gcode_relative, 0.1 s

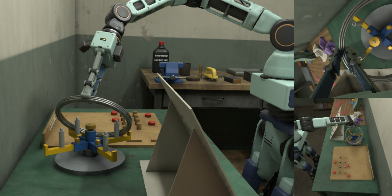R 688 216 1059, 29 62 -73, -15 -72 -68, 14. Base. Camera 640 1147 1249, -11 -97 -21, -99 11 4

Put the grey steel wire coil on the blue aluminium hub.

G91 G1 X0.9 Y0.9 Z-1.7 A-0.7 B0.3 C0.0 S0.0
